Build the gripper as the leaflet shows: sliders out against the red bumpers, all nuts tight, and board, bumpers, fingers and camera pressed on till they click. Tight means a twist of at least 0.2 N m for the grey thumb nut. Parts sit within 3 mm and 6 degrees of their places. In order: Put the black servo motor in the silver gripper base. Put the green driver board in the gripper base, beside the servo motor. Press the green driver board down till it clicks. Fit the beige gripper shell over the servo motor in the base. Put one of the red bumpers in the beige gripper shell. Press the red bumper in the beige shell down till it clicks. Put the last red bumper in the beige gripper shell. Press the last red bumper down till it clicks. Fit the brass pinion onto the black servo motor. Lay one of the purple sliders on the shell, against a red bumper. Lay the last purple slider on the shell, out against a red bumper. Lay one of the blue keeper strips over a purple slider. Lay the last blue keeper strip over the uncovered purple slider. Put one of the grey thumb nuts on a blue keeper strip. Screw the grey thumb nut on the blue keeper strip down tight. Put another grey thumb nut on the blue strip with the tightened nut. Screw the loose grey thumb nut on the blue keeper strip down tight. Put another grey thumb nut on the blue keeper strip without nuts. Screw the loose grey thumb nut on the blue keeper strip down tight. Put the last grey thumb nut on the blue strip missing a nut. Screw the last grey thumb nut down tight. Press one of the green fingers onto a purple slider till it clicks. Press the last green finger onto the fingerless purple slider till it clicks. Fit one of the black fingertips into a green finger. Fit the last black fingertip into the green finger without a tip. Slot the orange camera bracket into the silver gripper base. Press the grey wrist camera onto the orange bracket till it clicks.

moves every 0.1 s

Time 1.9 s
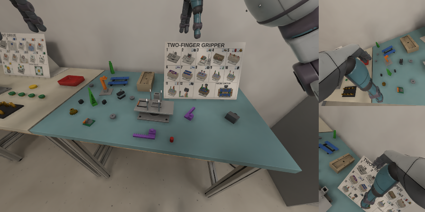C542 R530514379500600500481500598119t521487652i530630654m506630655e619531322 L410508333501600500518500402119t521514652i530370654m506370654e349532259 E490542

hold
R500498500 L500498500
R500493499e502491498 L500493499e502495501
R500486499e503482495 L501486499e502489500
R500479498e504474494 L501479499e502482499
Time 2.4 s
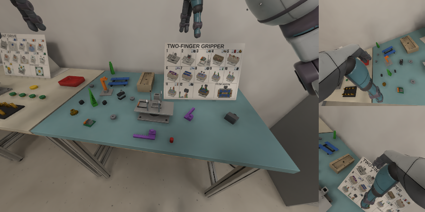C542 R530514379500600500481500598119t521487652i530630654m506630655e619530321 L410507334501600500518500402119t521514652i530370654m506370654e349533260 E490542

R501475498e502473495 L500475498e503478500
R501472499501500500500e500472496 L500473499e503477501
R500475501e500475496 L500475500501500500500e503479500
R500478501e500476496 L500478500e502479499
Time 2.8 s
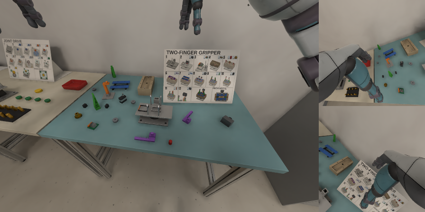C542 R530511381500600501481499598119t521487652i530630654m506630655e619527322 L410505336501600500518500402119t521514652i530370654m506370654e350532263 E490542

R500480500e501478497 L500480500e502480498
R500477500e501476496 L500479500e502479499
R500479500e500477497 L500479500e502480499
R500478500e500477497 L500478500e502479499
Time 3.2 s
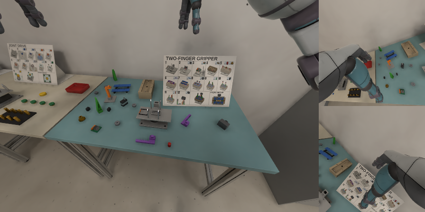C542 R529511383500600501481499598119t521487652i530630654m506630655e619526322 L409505337501600501518500402119t521514652i530370654m506370654e350532264 E490542

R500478500e500476497 L500477500e502478499
R500480500e501478497 L500480500e502481499
R500479500e501478496 L500479500e502480499
R500477500e501475496 L500477500e502477498
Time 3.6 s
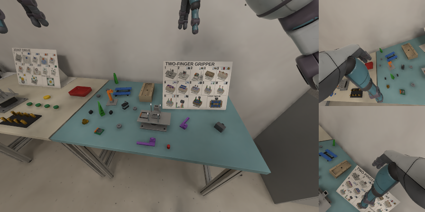C542 R529511385500600501481499598119t521487652i530630654m506630655e619526323 L409505340501600501518500402119t521514652i530370654m506370654e351533266 E490542

R500476500e501473495 L500476500e502477498
R500477499e501474495 L500478500e502478498
R500478500e501475495 L500478500e503479499
R500481501e502476495 L500480500e503480498
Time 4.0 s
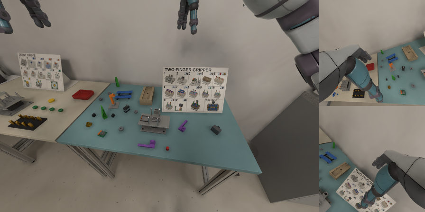C542 R528512388500600501481499598119t521487652i530630654m506630655e618525324 L409506342501600501518500402119t521514652i530370654m506370654e351534268 E490542

R500485501e503477494 L500484501e502482496
R500492501e503484495 L500492502499500500500e501488496
R500499502499500500500e502492497 L499499502
R500502502e500500500
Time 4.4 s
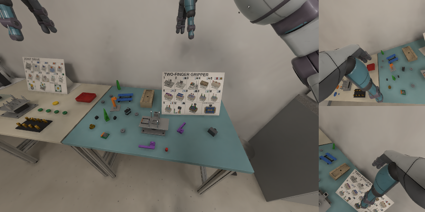C542 R528517391500600500481500598119t521487652i530630654m506630655e619527325 L408510346501600500518500402119t521514652i530370654m506370654e351537270 E490542

hold
hold
hold
hold
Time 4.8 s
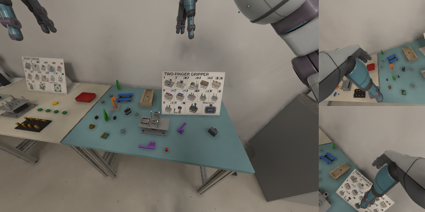C542 R528516391500600500481500598119t521487652i530630654m506630655e619527325 L408510346501600500518500402119t521514652i530370654m506370654e351537269 E490542

B500501499
B500503496
B500507492
B501512488
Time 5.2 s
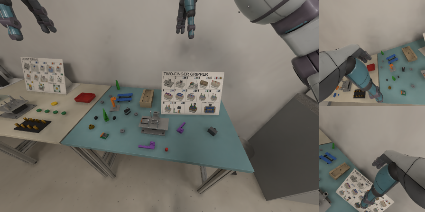C542 R528516391500600500481500598119t521487652i530630654m506630655e618527325 L408510346501600500518500402119t521514652i530370654m506370654e351537269 E490542

B501516484
B501520480
B501523476
B502527473
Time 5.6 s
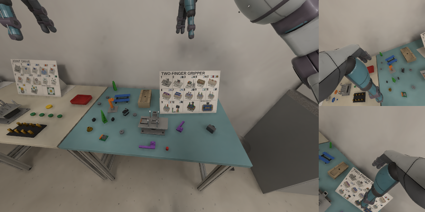C542 R528516391500600500481500598119t521487652i530630654m506630655e619527325 L408510346501600500518500402119t521514652i530370654m506370654e351537270 E490542

B502530470
B502533467
B502535464
B503537462
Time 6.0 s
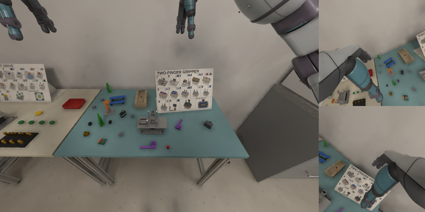C542 R528516391500600500481500598119t521487652i530630654m506630655e619527325 L408510346501600500518500402119t521514652i530370654m506370654e351537270 E490542

B503538460
B503540459
B503541458
B503541457
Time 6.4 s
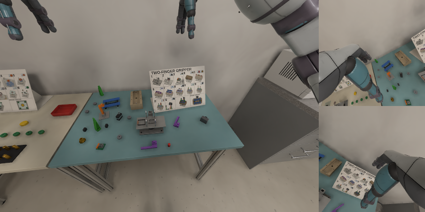C542 R528516391500600500481500598119t521487652i530630654m506630655e618527325 L408510346501600500518500402119t521514652i530370654m506370654e351537270 E490542

B503541457
B503541458
B503540459
B503539460
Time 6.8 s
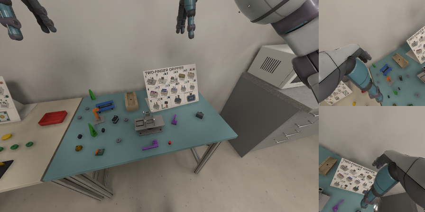C542 R528516391500600500481500598119t521487652i530630654m506630655e619527325 L408510346501600500518500402119t521514652i530370654m506370654e351537270 E490542

B503537461
B503535463
B502533466
B502530469
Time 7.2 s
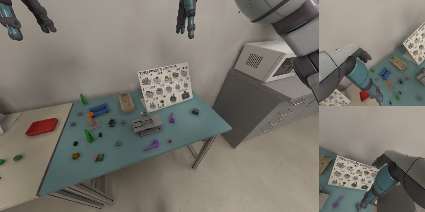C542 R528516391500600500481500598119t521487652i530630654m506630655e619527325 L408510346501600500518500402119t521514652i530370654m506370654e351537270 E490542

B501527472
B501524476
B501520480
B501516483
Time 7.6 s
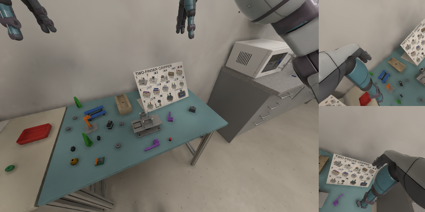C542 R528516391500600500481500598119t521487652i530630654m506630655e619527325 L408510346501600500518500402119t521514652i530370654m506370654e352537270 E490542

B501512487
B501509491
hold
hold
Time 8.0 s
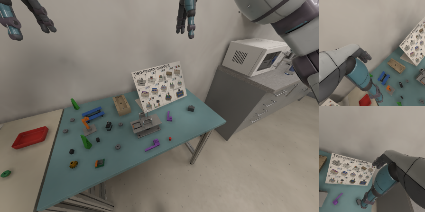C542 R528516391500600500481500598119t521487652i530630654m506630655e619527325 L408510346501600500518500402119t521514652i530370654m506370654e352537270 E490542

hold
hold
hold
hold
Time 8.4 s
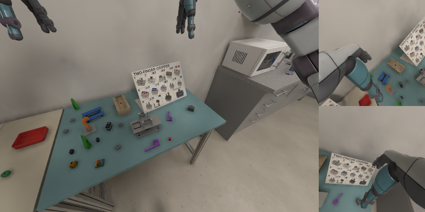C542 R528516391500600500481500598119t521487652i530630654m506630655e618527325 L408510346501600500518500402119t521514652i530370654m506370654e351537270 E490542

hold
E512505
E537516
E565528
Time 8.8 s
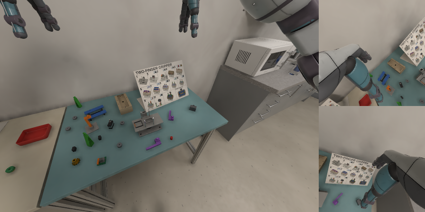C543 R534516390500600500485500599119t521487652i530630654m506630655e622526321 L412509349501600500514500401119t521514652i530370654m506370654e353537276 E492543

E581534
E573531
hold
hold
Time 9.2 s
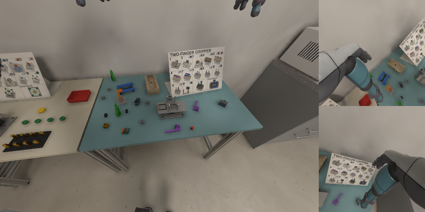C550 R579513375500600500514500599119t521487652i530630654m506630655e644524283 L451507371501600500485500401119t521514652i530370654m506370654e373534318 E509550

hold
hold
hold
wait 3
R499501500500500501500
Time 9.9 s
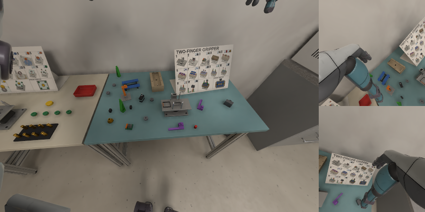C551 R583513373500600500517500599119t521487652i530630654m506630655e645523279 L455507373501600500482500402119t521514652i530370654m506370654e375534322 E511551

R497502500500500502500
R495504499499500503500e503500496
R492507498499499505500e503500496
R490508498499499507500e504502495
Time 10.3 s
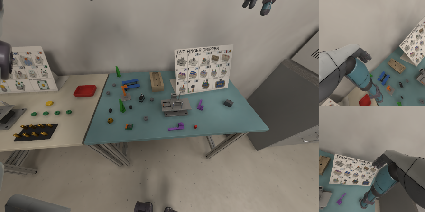C551 R580515373495600499516502599119t521487652i530630654m506630655e646524278 L455507373501600500482500402119t521514652i530370654m506370654e375534322 E511551

R487511497498499509500e505504494
R484511496498500512500e506502492
R481513494497500514500e506503492
R479513493496500515500e508503489
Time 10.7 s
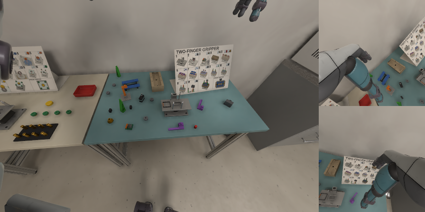C551 R573520370479598495515508599119t521487652i530630654m506630655e648525276 L455507373501600500482500402119t521514652i530370654m506370654e375534322 E511551

R478514491495500517500e508505489
R476513489494501520500e509504487
R474513487493503522500e510504485
R473511485491504524500e510506485
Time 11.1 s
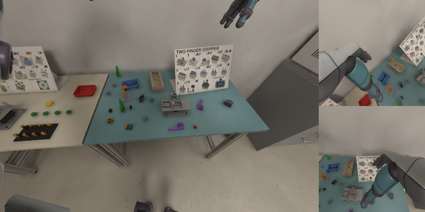C551 R561525365454588487513521597119t521487652i530630654m506630655e651526271 L455507373501600500482500402119t521514652i530370654m506370654e375534322 E511551

R472509483489505526500e510506484
R473507482487506527500e511506482
R474503482485507529500e510504482
R476501482482508531500e511506480
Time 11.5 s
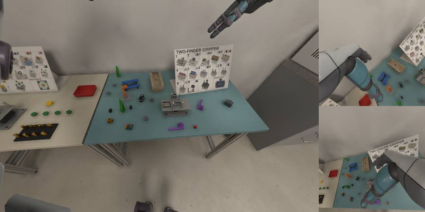C551 R549526358424561478509544589119t521486652i530630654m506630654e655528264 L455507373501600500482500402119t521514652i530370654m506370654e375534322 E511551

R478495484480510532500e512506478
R480488486478512534500e510506480
R483479490477513535500e510507480
R487467496476514537500e508503482
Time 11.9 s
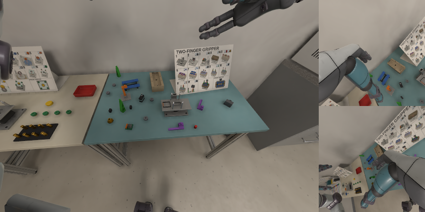C551 R540518352403514481496570571119t521486652i530630654m506630654e659530257 L455506373501600500482500402119t521514652i530370654m506370654e375534322 E511551

R492457502475515539500e507503484
R499450507474516541500e506503485
R507449512472516542500e506505486
R517450517470515543500e505503487
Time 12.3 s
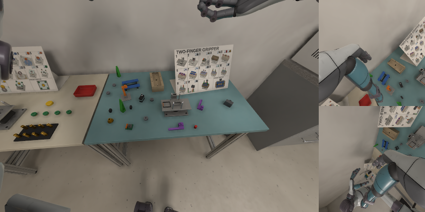C551 R541496357410457508465582545119t521486652i530630654m506630654e662531251 L455507373501600500482500402119t521514652i530370654m506370654e375534322 E511551

R525456520468515543500e506503485
R533464523467514543500e505503486
R539475525466514543500e505505486
R544486527465513543500e504503487
